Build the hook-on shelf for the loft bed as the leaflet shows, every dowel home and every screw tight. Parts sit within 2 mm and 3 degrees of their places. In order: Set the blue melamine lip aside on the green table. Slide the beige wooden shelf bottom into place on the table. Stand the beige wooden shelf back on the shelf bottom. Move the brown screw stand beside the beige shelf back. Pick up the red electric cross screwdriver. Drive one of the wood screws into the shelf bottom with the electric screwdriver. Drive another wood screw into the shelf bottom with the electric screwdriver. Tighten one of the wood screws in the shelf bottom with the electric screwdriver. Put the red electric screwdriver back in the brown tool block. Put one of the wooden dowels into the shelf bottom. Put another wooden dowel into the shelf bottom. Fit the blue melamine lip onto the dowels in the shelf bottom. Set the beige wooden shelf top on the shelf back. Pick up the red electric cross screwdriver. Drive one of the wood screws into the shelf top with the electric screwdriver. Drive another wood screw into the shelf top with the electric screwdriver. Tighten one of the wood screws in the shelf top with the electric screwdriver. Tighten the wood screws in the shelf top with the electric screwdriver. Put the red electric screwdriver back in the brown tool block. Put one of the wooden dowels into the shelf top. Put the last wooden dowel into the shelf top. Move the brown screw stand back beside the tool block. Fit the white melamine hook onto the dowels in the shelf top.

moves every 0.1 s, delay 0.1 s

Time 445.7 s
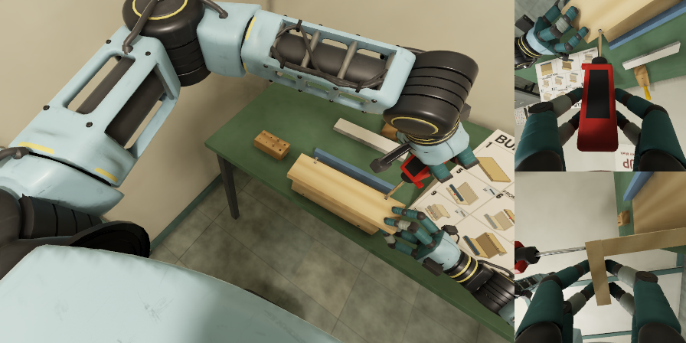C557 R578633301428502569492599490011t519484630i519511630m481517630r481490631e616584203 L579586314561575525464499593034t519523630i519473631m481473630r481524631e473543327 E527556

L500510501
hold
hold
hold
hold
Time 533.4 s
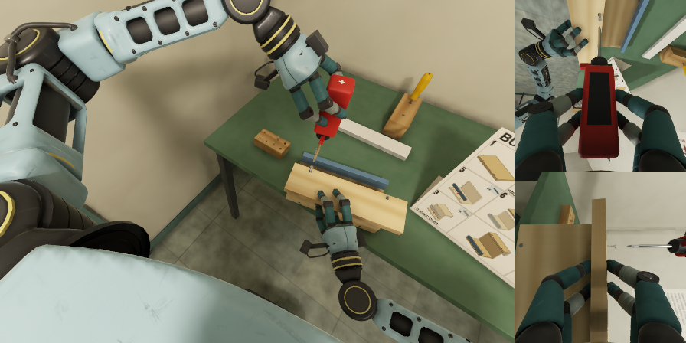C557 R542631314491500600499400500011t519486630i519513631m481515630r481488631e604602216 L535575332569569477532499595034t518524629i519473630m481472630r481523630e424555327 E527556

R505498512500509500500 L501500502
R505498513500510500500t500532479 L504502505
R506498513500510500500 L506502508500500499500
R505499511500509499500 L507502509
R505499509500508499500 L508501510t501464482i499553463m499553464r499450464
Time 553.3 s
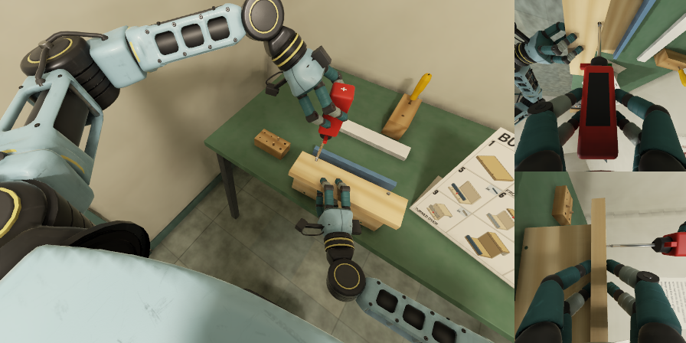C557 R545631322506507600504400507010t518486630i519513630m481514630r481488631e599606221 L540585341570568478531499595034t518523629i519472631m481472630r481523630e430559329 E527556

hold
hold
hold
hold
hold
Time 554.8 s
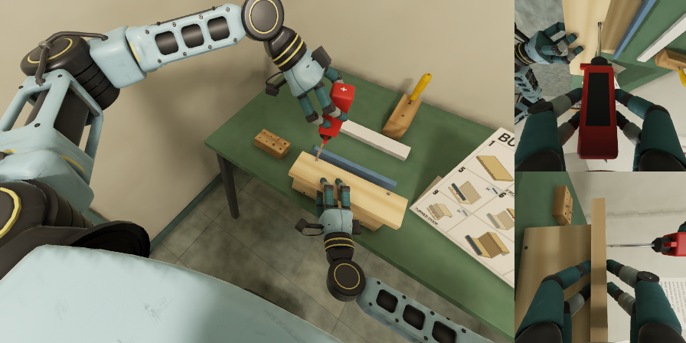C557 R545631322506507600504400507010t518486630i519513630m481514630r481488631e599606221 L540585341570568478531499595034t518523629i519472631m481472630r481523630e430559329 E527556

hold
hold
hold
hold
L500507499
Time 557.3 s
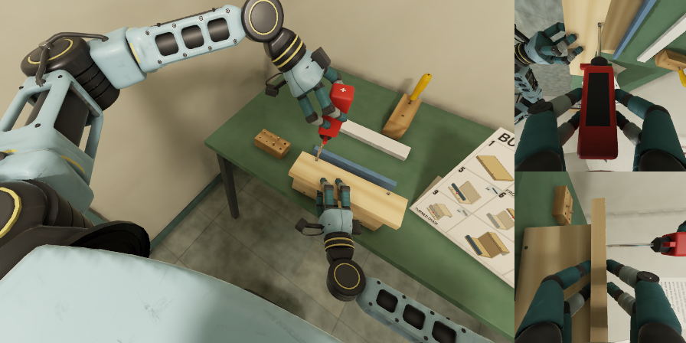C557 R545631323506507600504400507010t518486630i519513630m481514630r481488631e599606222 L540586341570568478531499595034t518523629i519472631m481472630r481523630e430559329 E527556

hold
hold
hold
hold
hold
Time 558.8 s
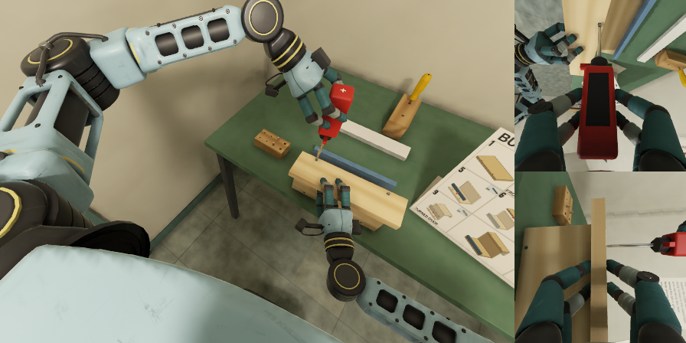C557 R545631322506507600504400507010t518486630i519513630m481514630r481488631e599606221 L540586341570568478531499595034t518523629i519472631m481472630r481523630e430559329 E527556

hold
hold
hold
hold
L501508499
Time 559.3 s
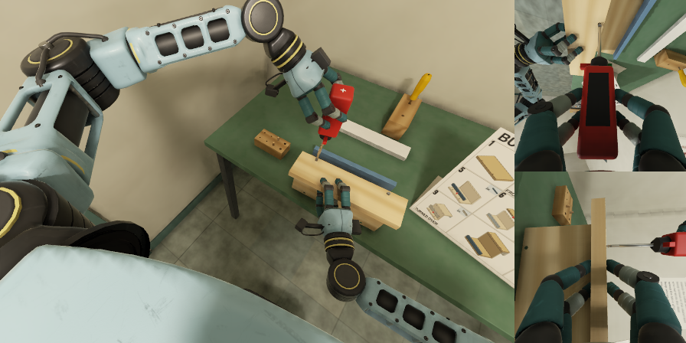C557 R545631322506507600504400507010t518486630i519513630m481514630r481488631e599606221 L540586341570568478531499595034t518523629i519472631m481472630r481523630e430559329 E527556

hold
L501509499
hold
hold
hold
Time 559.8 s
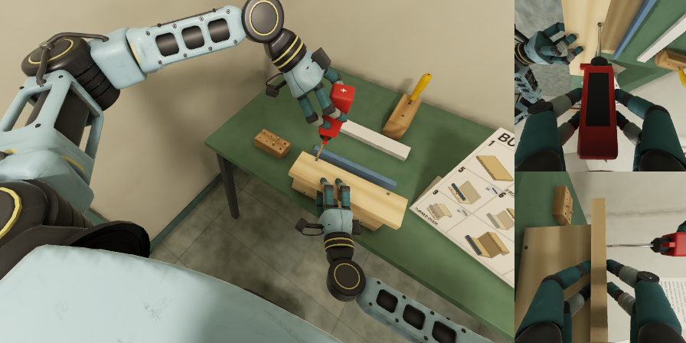C557 R545631323506507600504400507010t518486630i519513630m481514630r481488631e599606222 L540586341570568478531499595034t518523629i519472631m481472630r481523630e430560330 E527556

hold
hold
hold
hold
hold
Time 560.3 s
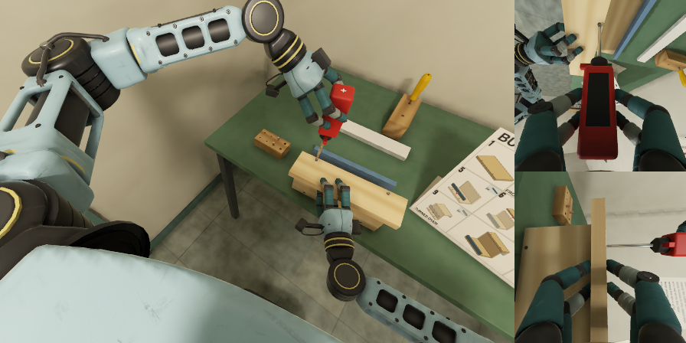C557 R545631323506507600504400507010t518486630i519513630m481514630r481488631e599606222 L540586341570568478531499595034t518523629i519472631m481472630r481523630e430560330 E527556

hold
hold
hold
hold
hold
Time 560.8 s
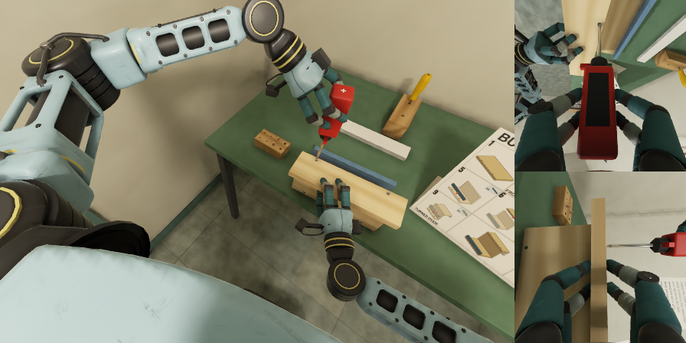C557 R545631323506507600504400507010t518486630i519513630m481514630r481488631e599606222 L540586341570568478531499595034t518523629i519472631m481472630r481523630e430560330 E527556

hold
hold
hold
hold
hold
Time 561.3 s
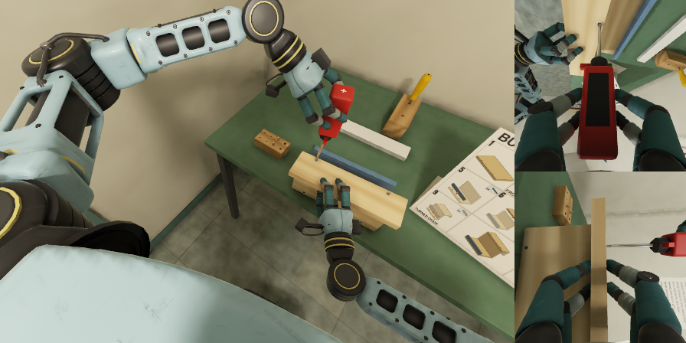C557 R545631323506507600504400507010t518486630i519513630m481514630r481488631e599606222 L540586341570568478531499595034t518523629i519472631m481472630r481523630e430560330 E527556

hold
L500508499
hold
hold
hold
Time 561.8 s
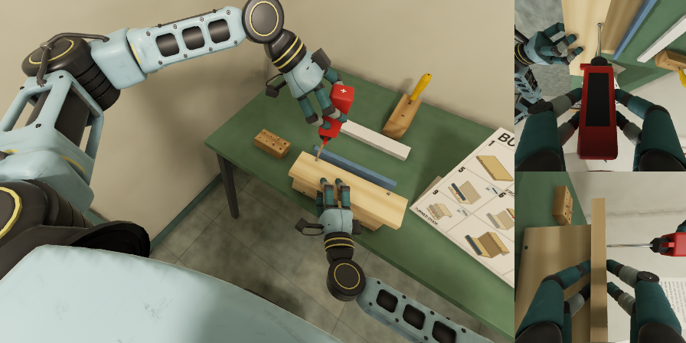C557 R545631323506507600504400507010t518486630i519513630m481514630r481488631e599606222 L540586341570568478531499595034t518523629i519472631m481472630r481523630e430560330 E527556

hold
hold
hold
hold
hold
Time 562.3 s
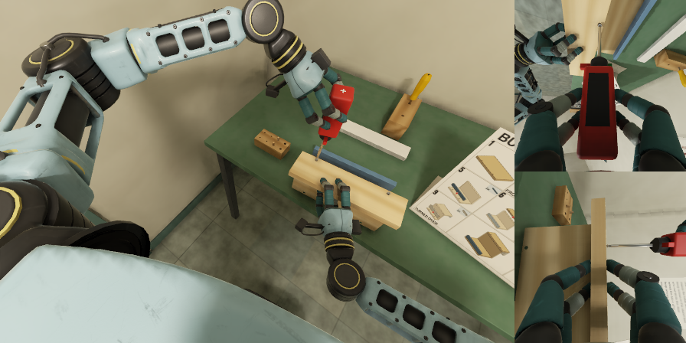C557 R545631323506507600504400507010t518486630i519513630m481514630r481488631e599606222 L540586341570568478531499595034t518523629i519472631m481472630r481523630e430560330 E527556

hold
hold
hold
hold
hold
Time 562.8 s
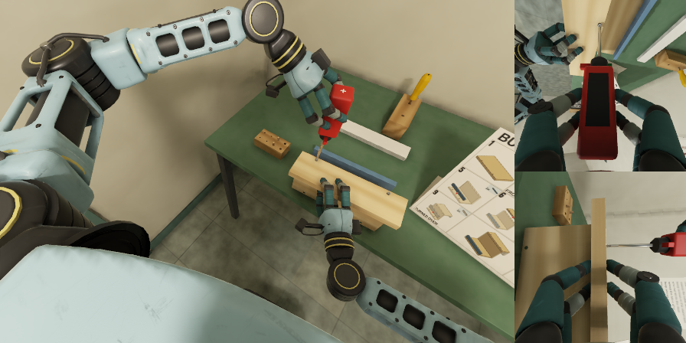C557 R545631323506507600504400507010t518486630i519513630m481514630r481488631e599606222 L540586341570568478531499595034t518523629i519472631m481472630r481523630e430560330 E527556

hold
L500508499
L500509499
L500510499
L500511499
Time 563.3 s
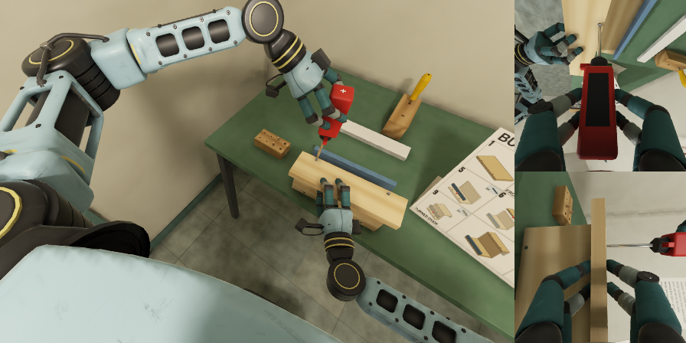C557 R545631323506507600504400507010t518486630i519513630m481514630r481488631e599606222 L540586341570568478531499595034t518523629i519472631m481472630r481523630e430560330 E527556

hold
hold
hold
hold
hold
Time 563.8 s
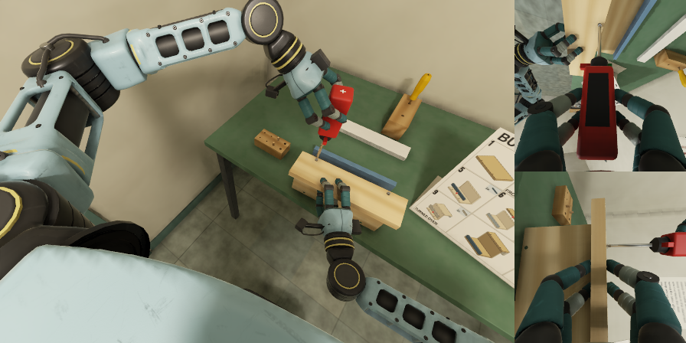C557 R545631323506507600504400507010t518486630i519513630m481514630r481488631e599606222 L540587341570568478531499595034t518523629i519472631m481472630r481523630e430560330 E527556

L500510500
hold
hold
hold
hold
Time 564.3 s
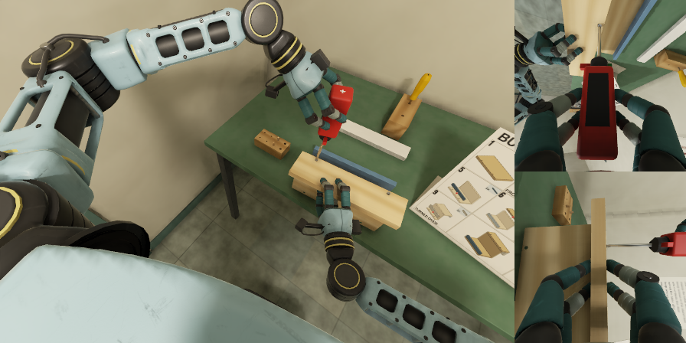C557 R545631323506507600504400507010t518486630i519513630m481514630r481488631e599606222 L540587341570568478531499595034t518523629i519472631m481472630r481523630e430560330 E527556

hold
hold
hold
hold
hold
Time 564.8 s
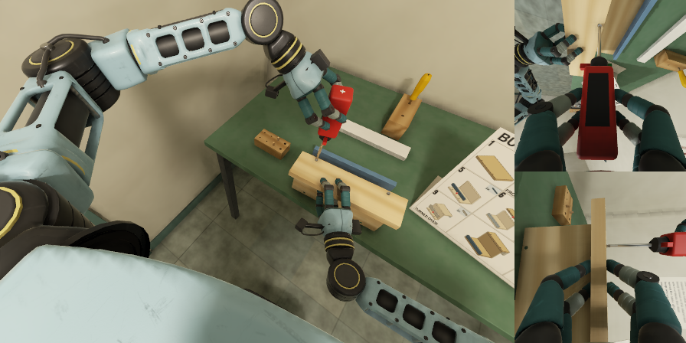C557 R545631323506507600504400507010t518486630i519513630m481514630r481488631e599606222 L540587341570568478531499595034t518523629i519472631m481472630r481523630e430560330 E527556

hold
hold
hold
hold
hold
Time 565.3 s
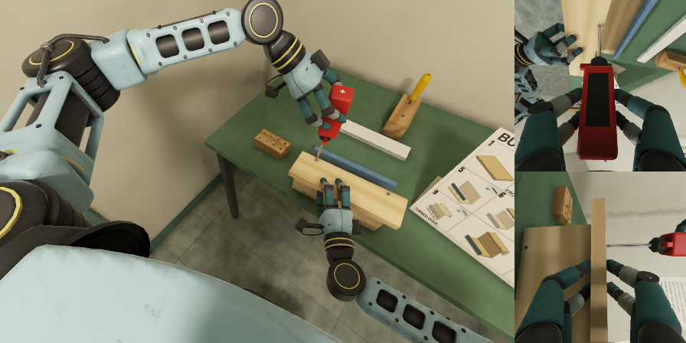C557 R545631323506507600504400507010t518486630i519513630m481514630r481488631e599606222 L540587341570568478531499595034t518523629i519472631m481472630r481523630e430560330 E527556

Ri500453455m500454459r500547454
hold
hold
hold
hold
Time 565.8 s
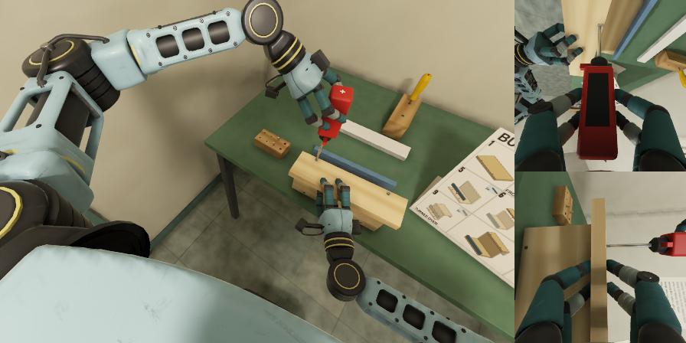C557 R545631323506507600504400507010t518486630i519513630m481514630r481488631e599606222 L540587341570568478531499595034t518523629i519472631m481472630r481523630e430560330 E527556

hold
hold
hold
hold
hold
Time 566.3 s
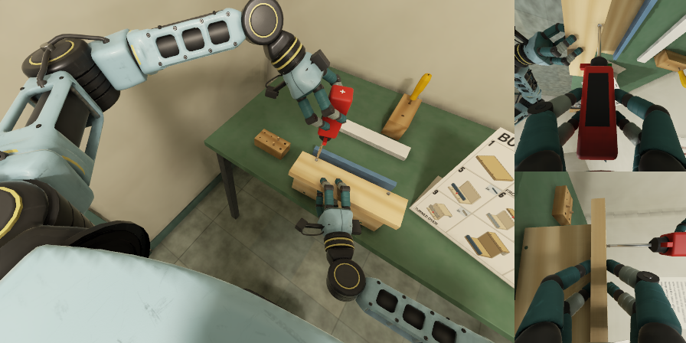C557 R545631323506507600504400507010t518486630i519513630m481514630r481488631e599606222 L540587341570568478531499595034t518523629i519472631m481472630r481523630e430560330 E527556

hold
hold
hold
hold
hold
